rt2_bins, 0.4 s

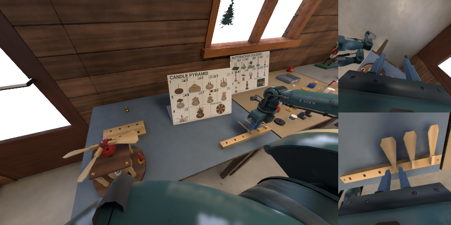R 313 -582 74, -6 -1 -100, -1 -100 1, 22. L 327 469 285, 0 -1 -100, 89 45 0, 51. Base. Head -20 43. Camera 107 -28 548, 68 -25 -69, -34 -94 0

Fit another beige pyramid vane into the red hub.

0 125 127 109 126 129 128 204 128 128 128 128 128 128 138 128 128 128 128 128
